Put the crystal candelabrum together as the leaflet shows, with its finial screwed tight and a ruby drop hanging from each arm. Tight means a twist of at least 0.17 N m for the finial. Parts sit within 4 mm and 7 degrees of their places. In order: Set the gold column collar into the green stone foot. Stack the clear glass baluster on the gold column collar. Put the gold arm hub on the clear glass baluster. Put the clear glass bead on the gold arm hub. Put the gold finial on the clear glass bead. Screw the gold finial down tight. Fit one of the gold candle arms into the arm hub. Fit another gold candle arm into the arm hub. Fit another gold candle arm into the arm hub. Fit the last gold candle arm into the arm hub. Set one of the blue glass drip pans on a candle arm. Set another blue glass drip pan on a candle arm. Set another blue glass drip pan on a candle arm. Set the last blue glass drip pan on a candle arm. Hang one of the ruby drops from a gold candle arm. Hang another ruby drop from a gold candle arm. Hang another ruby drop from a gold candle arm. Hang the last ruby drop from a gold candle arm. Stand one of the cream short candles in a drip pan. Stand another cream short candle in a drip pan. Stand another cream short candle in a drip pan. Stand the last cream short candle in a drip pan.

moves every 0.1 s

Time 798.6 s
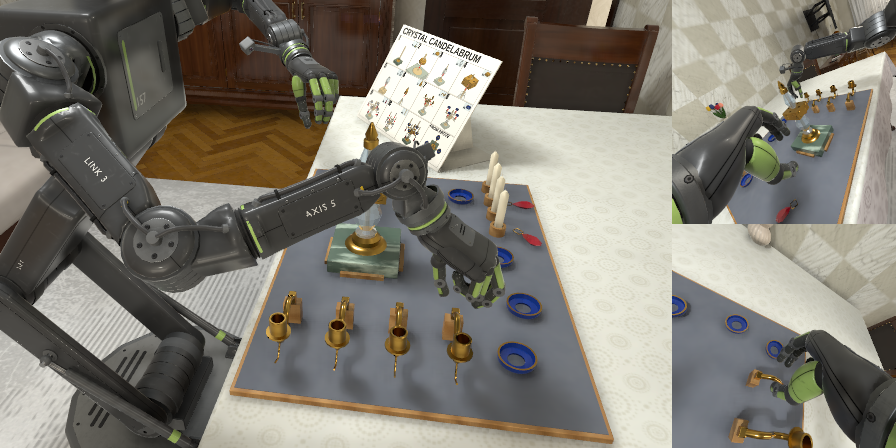C533 R547626395502600508596501472032t515523625i524570625m506571625r490540566l479539559e450597378 L491603504512587453447546571042t515482624i524424626m507425625r490460566l478461559e438560610

R500515508501489499500t500501500i500499500
R500516506501491500500
R500512504501494500500
R500508503501496499500
hold
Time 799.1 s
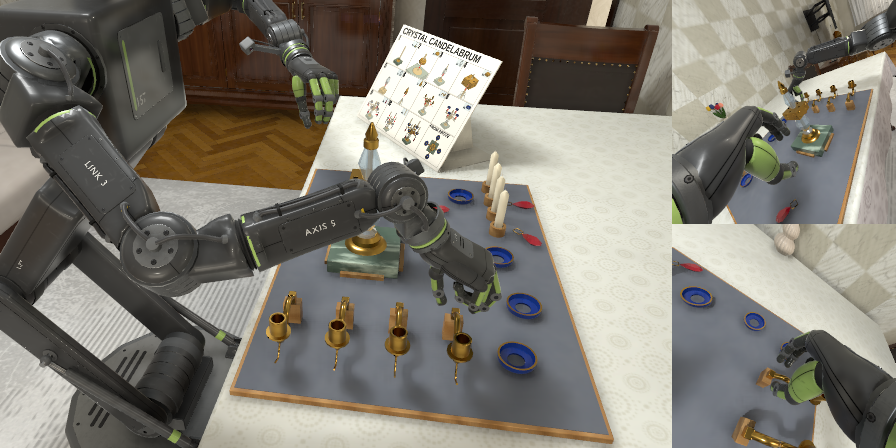C533 R547632398501599510599500486031t515524625i524569625m506570625r490540566l479539559e449600379 L491603504512587453447546571042t515482624i524424626m507425625r490460566l478461559e438560610

R499502500
hold
hold
R499502499m501499500
R499503499i500499500
R499504500m500499500e501495498
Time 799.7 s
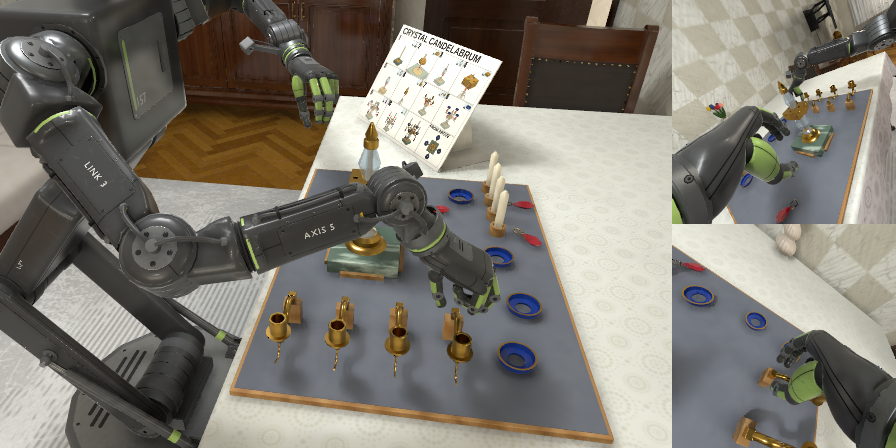C533 R547633398501599510599500487030t515524625i524569625m507569625r490540566l479539559e449600379 L491603504512587453447546571042t515482624i524424626m507425625r490460566l478461559e438560610

R499506500t500502500
R499507500500500500500t500501500i500499500m500499500
R498509500t500502499
R499508500t500501500m500499500
R500507500
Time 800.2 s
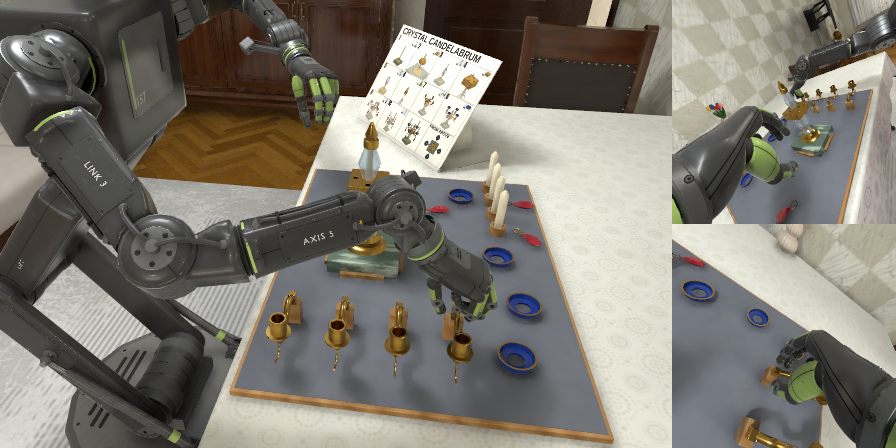C533 R547637398501599510599500487027t516526624i524568625m506568625r490540566l479539559e448600379 L491603504512587453447546571042t515482624i524424626m507425625r490460566l478461559e438560609

R500505500
hold
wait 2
Rt499506500i500495500m500495500
hold
Rt500506500i500495500m500495500
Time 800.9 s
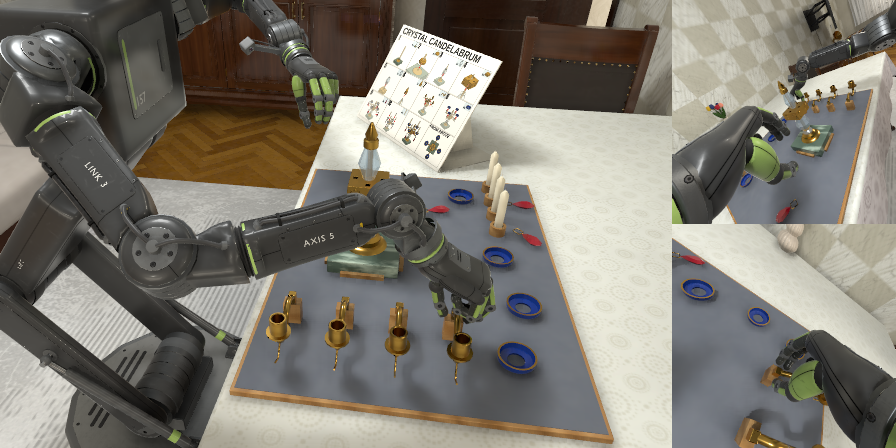C533 R547638398501599510599500487019t515531625i524564625m506564625r490540566l479539559e448601379 L491603504512587453447546571042t515482624i524424626m507425625r490460566l478461559e438560609

Rt500506500i500495500m500495500
Rt500505500i500495500m500495500
Rt500506500i500495500m500495500
Rt500501500i500499500m500495500
Rt501509497i499495498m500497498
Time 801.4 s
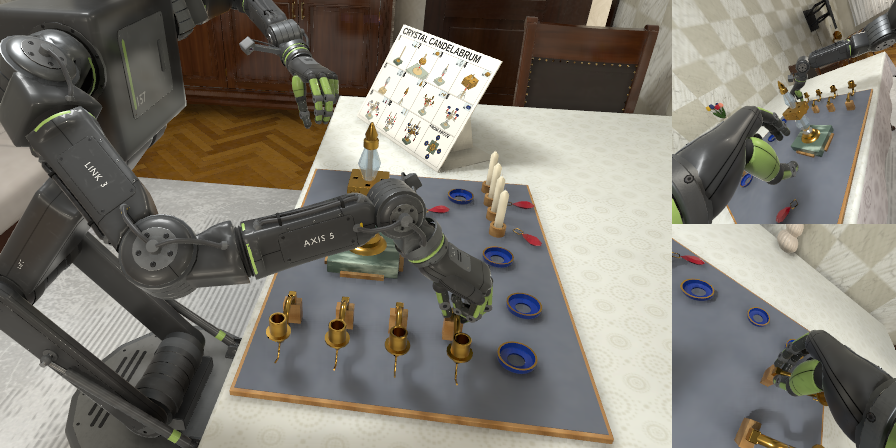C533 R547637398501599510599500487009t515535626i524560626m506558626r490540566l479539559e448601379 L491603504512587453447546571042t515482624i524424626m507425625r490460566l478461559e438560609

Rt503525489i497488495m499490494r500501498l500500498
Rt505538480i496481492m499484490r500500497
Rt505540477i496479491m499482490r500500497l500500497
Rr500500497
Rm498481490r500500497l501501498
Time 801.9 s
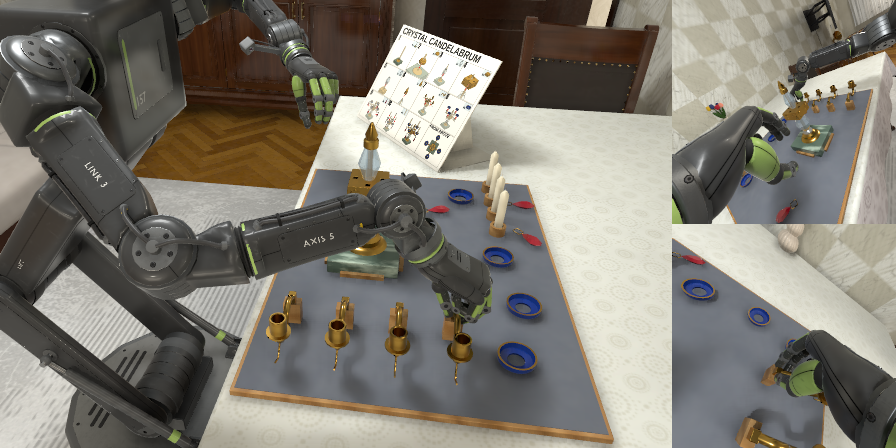C533 R547638399501599511599501487005t514539624i522559626m502557625r490540562l479540556e448601379 L491603504512587453447546571042t515482624i524424626m507425625r490460566l478461559e438560609

Rt506538478i497478490r500500497l501501498
Rr500501497l500501498
hold
Rr500501497l500500498
hold
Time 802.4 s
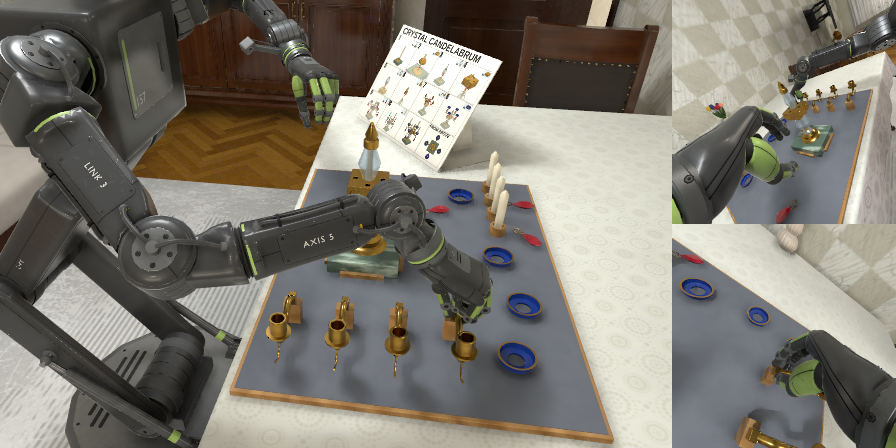C533 R547638398501599511599501486004t516538624i529557625m505557625r490541558l479541553e448601379 L491603503512587453447546571042t515482624i524424626m507425625r490460566l478461559e438560609

Rr500501498l500501498
Ri494490495m499479487
hold
hold
R502499497t507534480m499479487r500501499
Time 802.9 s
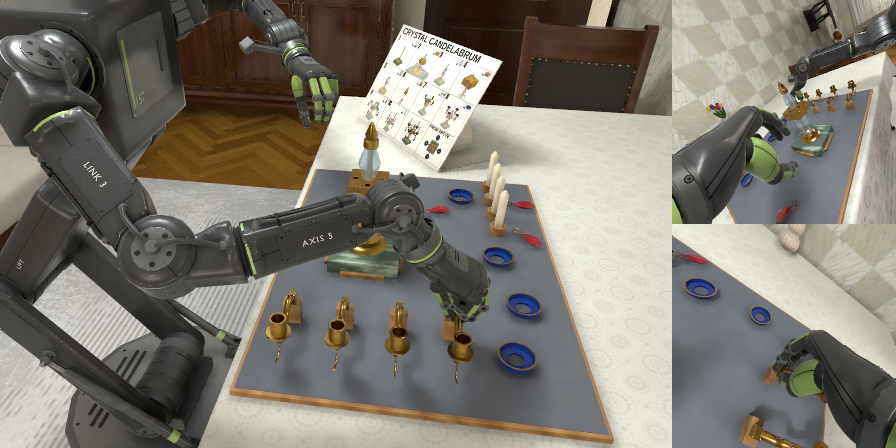C533 R546638399500599511599502487000t514542622i525551623m506560627r490542556l478542551e448601379 L491602504512587453447546571042t515482624i524424626m507425625r490460566l478461559e438560609

hold
R502502497t508533481m499475484
R502500496
R503501496498500499500
R502499496
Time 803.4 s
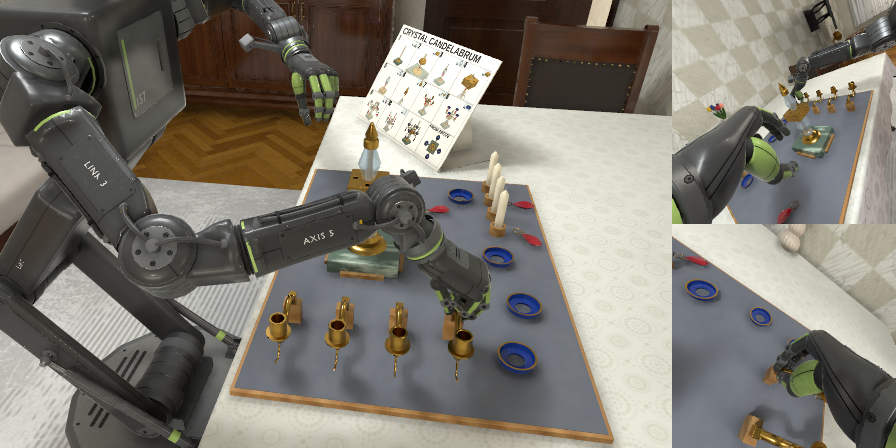C533 R546637399500599510599502487000t513542622i525551623m505559626r490543556l478542551e448600379 L491601503512587453447546571042t515482624i524424626m507425625r490460566l478461559e438560609

R503498496497501499500
Rt507534480i495488494m500479488
R503501496
hold
hold
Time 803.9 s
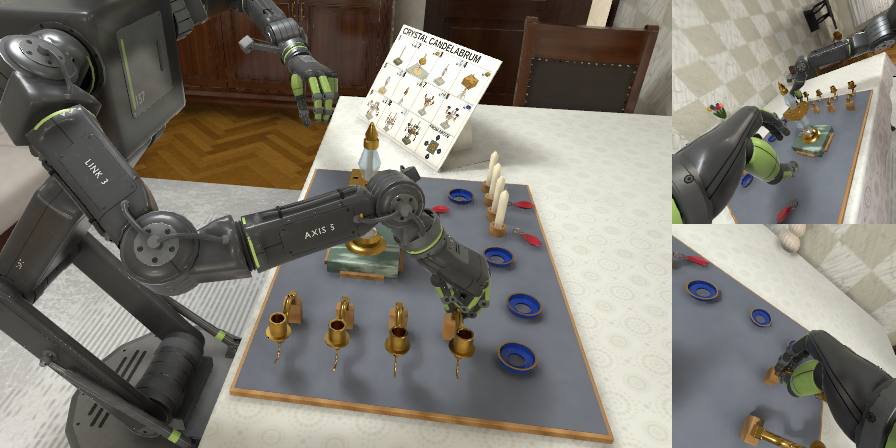C533 R547636400500600509599501487000t510543622i522551623m502560626r490543556l478542551e449600380 L491602504512587452447547571042t515482624i524424626m507425625r490460566l478461559e438560609

R502501493
hold
hold
Rt505518492i499493497m502488494
Rt500501500i500501500m500499500
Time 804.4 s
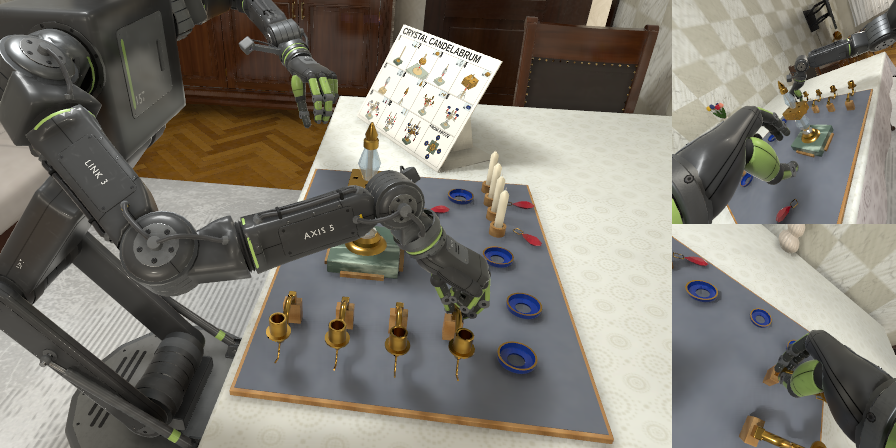C533 R547636400500600509599501487000t510542622i522551623m502560627r490543556l478542551e449600380 L491603504512587452447546571042t515482624i524424626m507425625r490460566l478461559e438560609

Rt500498500i500503500m500502500
Rt500497500i500506501m499504500
Rt502489500i500514502m500510499r500499502l500499501
Rt504486500i501519502m502509499r500498506l500500503
Rt505488501i501519502m503504499r500498506l500499503
